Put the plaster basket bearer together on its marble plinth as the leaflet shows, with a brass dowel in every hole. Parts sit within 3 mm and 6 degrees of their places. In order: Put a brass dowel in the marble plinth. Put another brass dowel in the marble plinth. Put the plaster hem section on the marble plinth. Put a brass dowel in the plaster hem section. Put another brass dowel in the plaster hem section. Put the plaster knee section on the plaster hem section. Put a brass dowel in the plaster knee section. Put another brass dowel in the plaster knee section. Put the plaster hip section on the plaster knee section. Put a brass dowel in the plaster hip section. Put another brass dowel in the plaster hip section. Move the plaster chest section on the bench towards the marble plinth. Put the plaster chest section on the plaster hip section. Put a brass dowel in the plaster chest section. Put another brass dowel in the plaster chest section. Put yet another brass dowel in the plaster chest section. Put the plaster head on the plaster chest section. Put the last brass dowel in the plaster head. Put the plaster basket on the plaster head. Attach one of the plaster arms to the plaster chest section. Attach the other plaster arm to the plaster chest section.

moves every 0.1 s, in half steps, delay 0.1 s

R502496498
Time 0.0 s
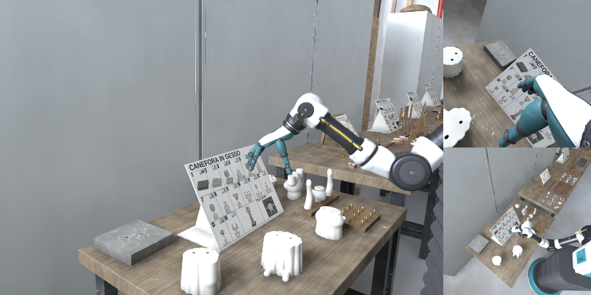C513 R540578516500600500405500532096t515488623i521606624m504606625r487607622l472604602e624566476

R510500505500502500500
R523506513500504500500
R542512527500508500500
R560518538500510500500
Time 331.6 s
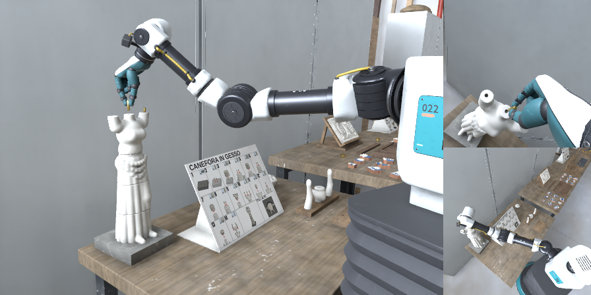C513 R432528522500600500413500549000t516536624i517554625m507545562r490543556l478542551e514526487

hold
R504498498
R506502498
R506506498
R506508498
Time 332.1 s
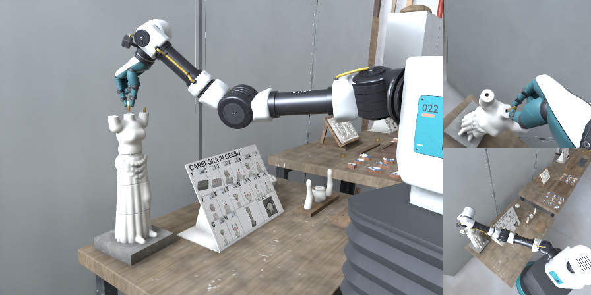C513 R432529522500600500413500549000t516536624i517554625m507545562r490543556l478542551e515526488

R504508498
R504508500
R504508500
R504508498
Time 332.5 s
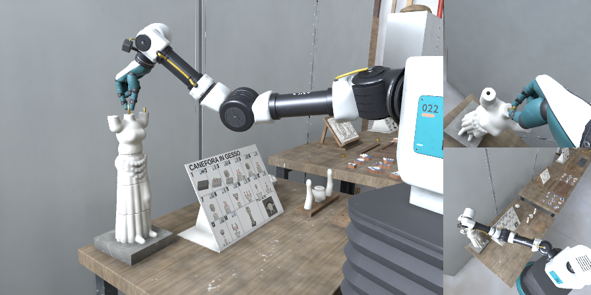C513 R432532522500600500413500549000t516536624i517554625m507545562r490543556l478542551e516528490

R504508498
R504508498
R504508498
R506508498
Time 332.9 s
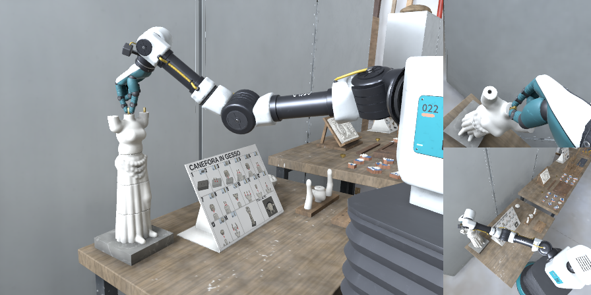C513 R432534522500600500413500549000t516536624i517554625m507545562r490543556l478542551e517530491

R504496498
hold
hold
hold
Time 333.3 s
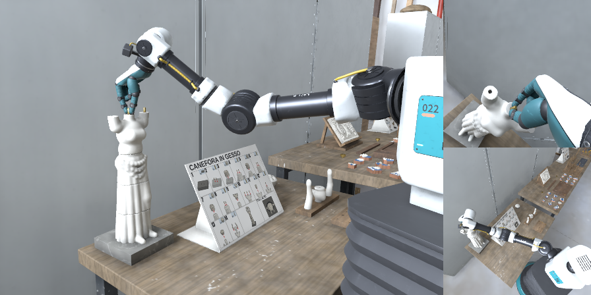C513 R432534522500600500413500549000t516536624i517554625m507545562r490543556l478542551e517530491

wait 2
Rt500507498i501493498
R504494498t500503499i500497499
Rt500499500i500501500
R504490498t500497500i500503500
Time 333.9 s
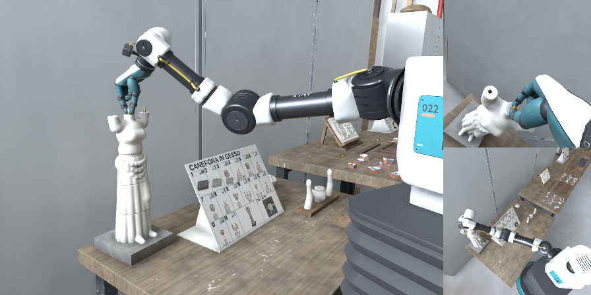C513 R432534522500600500413500549000t515536624i517555625m507545562r490543556l478542551e517530491

R506472498t500495500i500505500
R506454496t500491500i499511500m500500502r500499502l500500502
R505450488t500494500i499509500m500498507r500498506l501498505
R507458476i499506500m500499505r500498504l501497505
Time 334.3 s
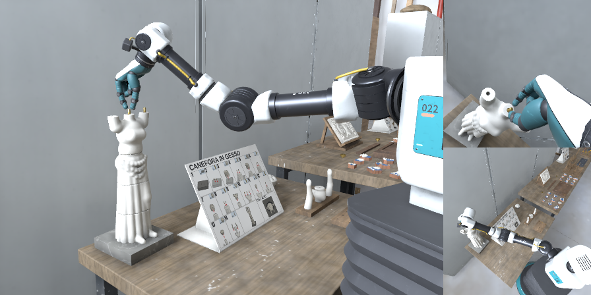C513 R432531522500600500413500549005t515532624i517558625m507545562r490543556l478542551e515527489

R513478455502500502500m499499507r500498507l501498505
R518496437502498502500m499501504l500500503
R527524417502496498500r500499505l500500502
R536546406500496494500m500500502r500500502l500500502
